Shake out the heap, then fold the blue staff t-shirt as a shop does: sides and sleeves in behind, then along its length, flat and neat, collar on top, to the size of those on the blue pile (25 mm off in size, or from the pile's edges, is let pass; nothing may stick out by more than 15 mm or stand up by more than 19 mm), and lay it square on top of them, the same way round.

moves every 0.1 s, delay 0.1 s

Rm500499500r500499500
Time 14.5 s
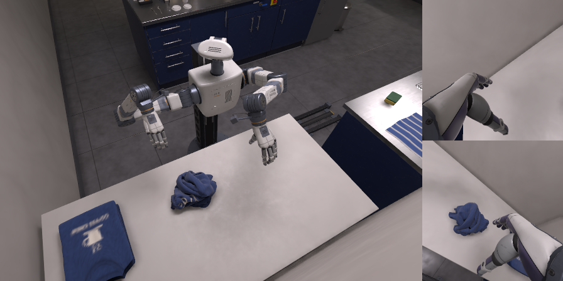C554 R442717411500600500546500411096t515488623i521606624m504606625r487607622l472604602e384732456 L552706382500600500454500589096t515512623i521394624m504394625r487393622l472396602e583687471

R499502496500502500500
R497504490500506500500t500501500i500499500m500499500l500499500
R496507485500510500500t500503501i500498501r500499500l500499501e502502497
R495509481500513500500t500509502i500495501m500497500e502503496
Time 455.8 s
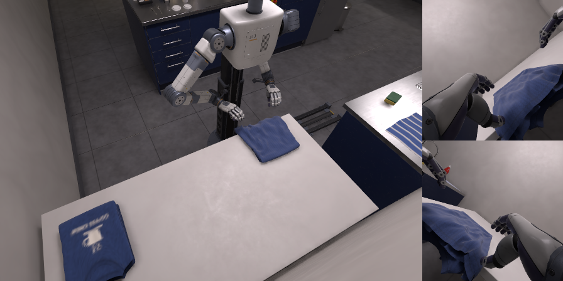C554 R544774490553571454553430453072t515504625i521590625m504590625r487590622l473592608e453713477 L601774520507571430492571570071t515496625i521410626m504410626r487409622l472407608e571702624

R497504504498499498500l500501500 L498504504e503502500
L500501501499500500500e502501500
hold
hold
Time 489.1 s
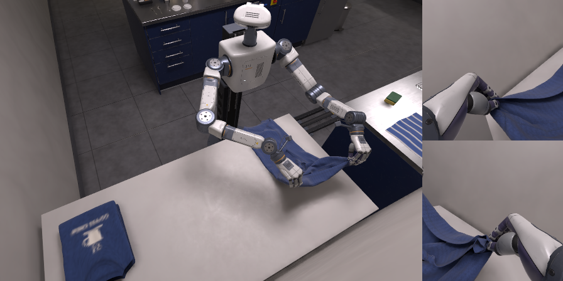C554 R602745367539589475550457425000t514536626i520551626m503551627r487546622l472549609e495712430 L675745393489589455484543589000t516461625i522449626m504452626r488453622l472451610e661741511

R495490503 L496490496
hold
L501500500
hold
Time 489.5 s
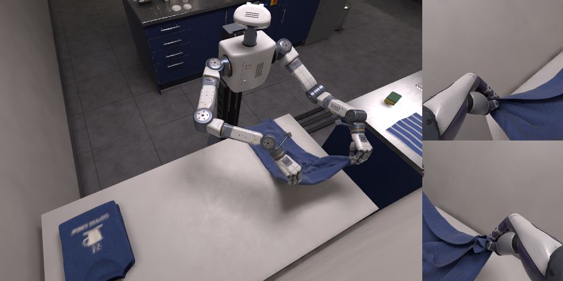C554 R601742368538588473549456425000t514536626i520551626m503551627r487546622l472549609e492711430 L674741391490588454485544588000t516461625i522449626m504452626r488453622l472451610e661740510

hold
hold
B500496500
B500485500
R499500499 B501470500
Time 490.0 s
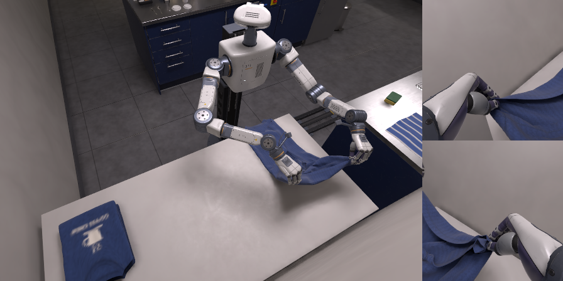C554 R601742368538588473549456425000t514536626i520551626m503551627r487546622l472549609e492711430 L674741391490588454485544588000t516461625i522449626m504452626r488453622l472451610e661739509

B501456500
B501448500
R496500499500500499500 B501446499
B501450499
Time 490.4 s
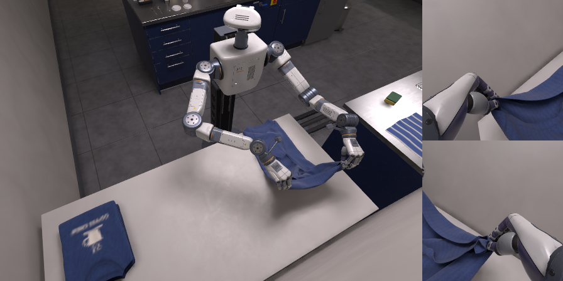C554 R585742360538588473549456425000t514536626i520551626m503551627r487546622l472549609e477711422 L659741383490588454485544588000t516461625i522449626m504452626r488453622l472451610e645740502

B501458500
B501472501
B500488499
B499500490
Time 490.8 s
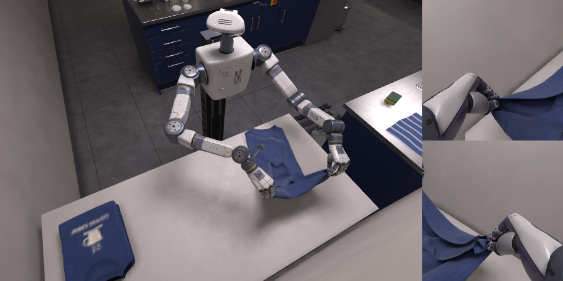C554 R567742351539588473549455425000t514536626i520551626m503551627r487546622l472549609e460711414 L641741375490588454485544588000t516461625i522449626m504452626r488453622l472451610e629740493

B500503474
B501501458
R496501497 B500500446
B500499442
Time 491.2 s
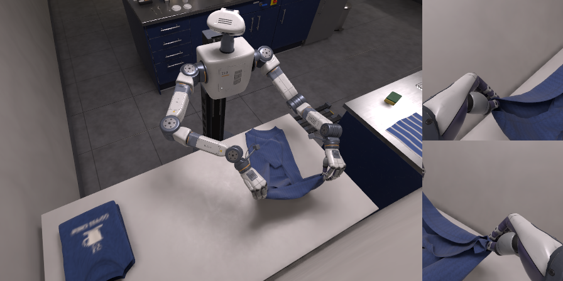C554 R556741349536588470544455422000t514536626i520551626m503551627r487546622l472549609e452711418 L631741367486588455491545589000t516461625i522449626m504452626r488453622l472451610e625739486

B500499448
B500499462
B500500482
hold
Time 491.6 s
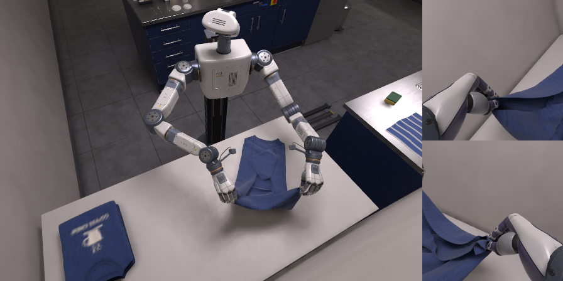C554 R525741345532588465531455416000t514536626i520551626m503551627r487546622l472549609e434711430 L602741351480588458505544590000t516461625i522449626m504452626r488453622l472451610e616739469

hold
hold
hold
hold
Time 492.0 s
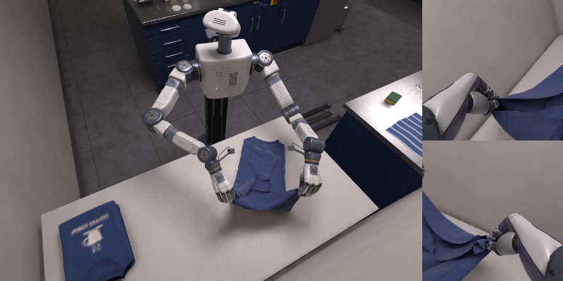C554 R524742345532588465530455416000t514536626i520551626m503551627r487546622l472549609e433711430 L601741351480588458505544589000t516461625i522449626m504452626r488453622l472451610e615739469

hold
hold
hold
hold
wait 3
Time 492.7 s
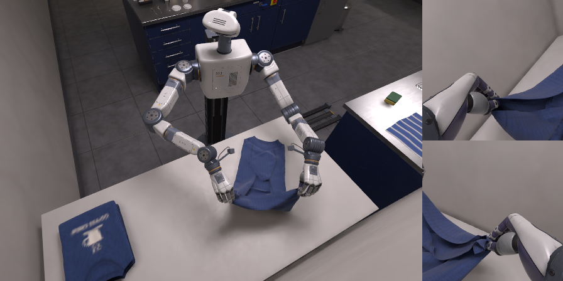C554 R524742345532588465530455416000t514536626i520551626m503551627r487546622l472549609e433711430 L601741351480588458505544589000t516461625i522449626m504452626r488453622l472451610e615740469

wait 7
R497500502500502500500 L497500497500501500500
R494500505500504500500 L493500493
R492501507500505500500 L490500490500502500500
R490501507500506500500 L489501489500502500500
R489501508500507500500 L487502489500503500500
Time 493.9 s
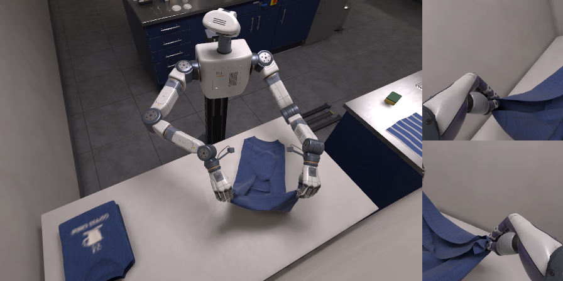C554 R522742346530588463526455415000t514536626i520551626m503551627r487546622l472549609e431712431 L599741348479588458507544589000t516461625i522449626m504452626r488453622l472451610e614738467

R489500510500508500500 L486501489500503500500
R488501511500509500500 L484501488500503500500
R487501512500509500500 L483501488500503500500
R487501512500509501500 L482501488499503499500
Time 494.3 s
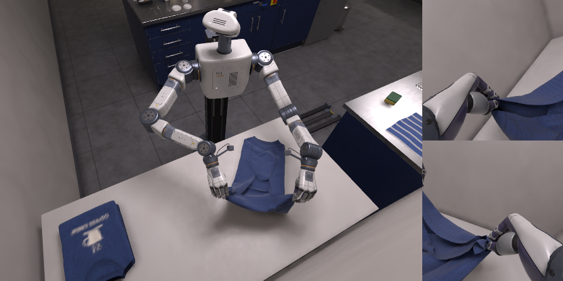C554 R517742350526588460517455412000t514536626i520551626m503551627r487546622l472549609e428714433 L593742344477588459510544589000t516460625i522449626m504452626r488453622l472451610e609735463

R487501514501509501500 L481501489500504499500
R487501515501510500500 L480501489500504500500
R487501515500510500500t503523492e493500504 L480501490500503500500
R487501516500510500500 L480501491500503500500
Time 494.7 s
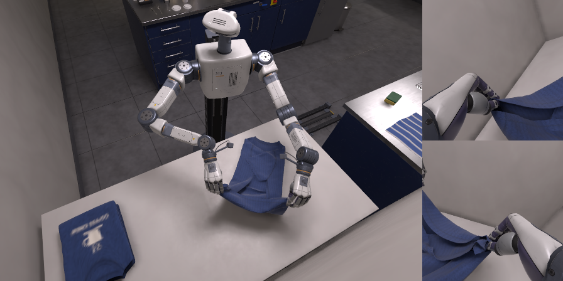C554 R512742355520588458506456410000t514536626i520551626m503551627r487546622l472549609e425715435 L586743339475588460515544588000t516460625i522449626m504452626r488453622l472451610e603731458

R488502516500510501500 L480501492500503500500
R488502516500509500500 L480501493500503500500
R488501516500509500500 L479502494499503500500
R488501516501509500500 L480501495500503500500
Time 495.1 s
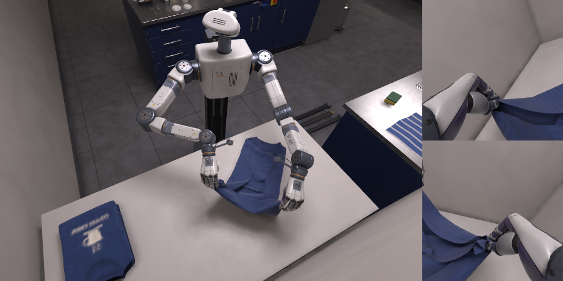C554 R506743362515588455493455411000t514536626i520551626m503551627r487546622l472549609e423716436 L578743335474588461519544588000t516460625i522449626m504452626r488453622l472451610e598727455

R490501516501508501500 L481501496500503500500
R491502515500507501500 L483500497500503500500
R492502514500507500500 L484502498500503500500
R492501512500506500500e498499501 L486500499
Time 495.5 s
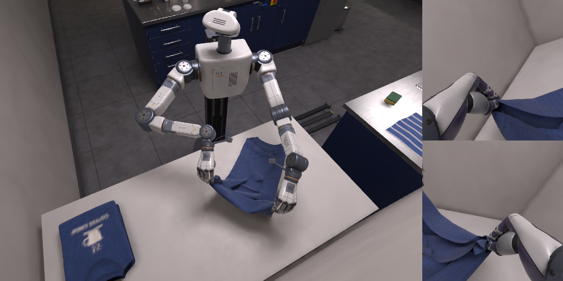C554 R502743367510588454484456412000t514536626i520551626m503551627r487546622l472549609e421717437 L571744334472588462522544587000t516460625i522449626m504452626r488453622l472451610e593724453

R494500510500505500500e499497500 L488500499500502500500
R496500506 L493500500
L497500500
hold
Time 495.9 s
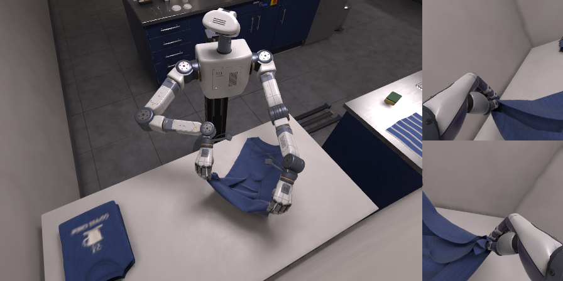C554 R499744372506588453477455413000t514536626i520551626m503551627r487546622l472549609e421717438 L565744333471588463525544586000t516460625i522449626m504452626r488453622l472451610e590723452

hold
hold
hold
hold
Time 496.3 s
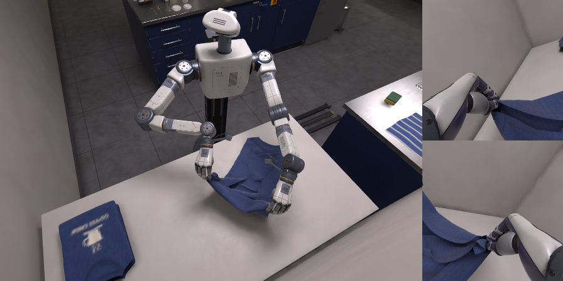C554 R499744372506588453477456413000t514536626i520551626m503551627r487546622l472549609e421717438 L565744333471588463525544586000t516460625i522449626m504452626r488453622l472451610e590723452

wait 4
R500500501
R501500501 L501500501 B501499500
R502500501 L502500501 B501498500
R504501501 L504501501 B501496500
R504500503 L505500503 B501495500
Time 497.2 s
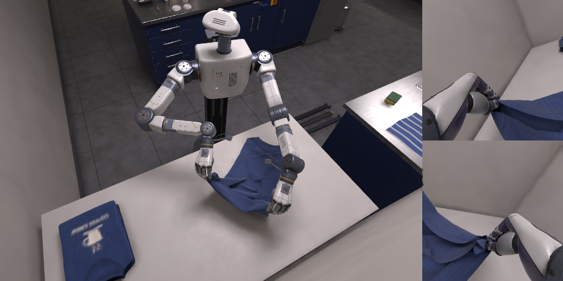C554 R499744372506588453477456413000t514536626i520551626m503551627r487546622l472549609e421717437 L565744333471588463525544586000t516460625i522449626m504452626r488453622l472451610e590723451

R506500503 L506500503 B501493500
R507500504 L507499504 B502492500
R509500504 L509500504 B503491500
R510501504 L510501504 B503490500
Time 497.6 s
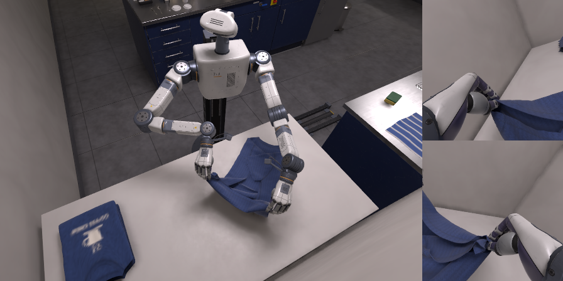C554 R499744372506588453477456413000t514536626i520551626m503551627r487546622l472549609e420717435 L565744333471588463525544586000t516460625i522449626m504452626r488453622l472451610e589725451

R511500505 L511501505 B503489500
R512500507 L512499506 B503488500
R512499507 L513499506 B503487500
R513500507 L514500507 B504486500
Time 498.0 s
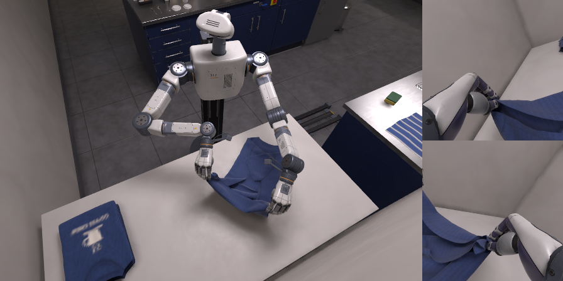C554 R499744372506588453477456413000t514536626i520551626m503551627r487546622l472549609e419719431 L565744333471588463525544586000t516460625i522449626m504452626r488453622l472451610e588728451

R514500506 L514501507 B504485500
R515501506e514499493 L514500506 B504485499
R515500507 L515499507 B504484499
R515499507 L515500508 B504484500
